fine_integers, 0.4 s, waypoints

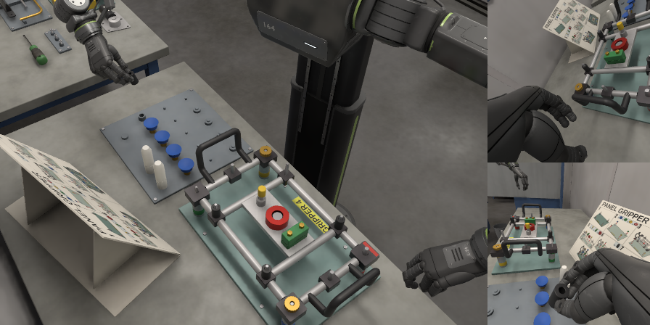R 386 -296 223, -41 41 -82, 71 70 0, 10, tips 12 28 104, 20 53 106, 5 48 105, -9 36 47, -18 35 43. L 435 501 237, 0 1 -100, -64 77 0, 32, tips 12 -17 104, 20 -61 106, 5 -62 105, -8 -34 55, -18 -33 50. Base. Camera 907 483 943, -51 -41 -76, -63 77 1
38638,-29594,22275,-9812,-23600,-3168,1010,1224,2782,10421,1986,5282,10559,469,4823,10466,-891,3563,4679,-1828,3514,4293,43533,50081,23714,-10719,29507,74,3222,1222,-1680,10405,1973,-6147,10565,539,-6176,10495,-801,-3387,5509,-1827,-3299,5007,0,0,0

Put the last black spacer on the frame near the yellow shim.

38485,-29138,22423,-9837,-23632,-3112,0,1453,4164,9941,1803,4190,10175,470,4476,10318,-891,3563,4679,-1828,3514,4293,43430,50625,23499,-10726,29515,-15,3222,1222,-1680,10405,1973,-6147,10565,540,-6176,10495,-801,-3387,5509,-1827,-3299,5007,-601,8138,-321
